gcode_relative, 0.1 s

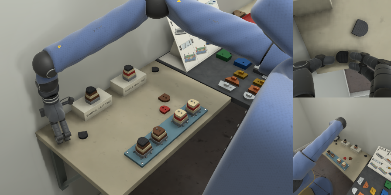R 785 258 16, -1 0 -100, -98 21 1, 37, tips 0 -30 158, 15 29 160, -15 29 160. Base. Camera -119 675 967, 55 -55 -63, -71 -71 1

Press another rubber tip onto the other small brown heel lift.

G91 G1 X-0.5 Y-0.1 Z-0.5 A0.0 B0.0 C0.0 S37.0
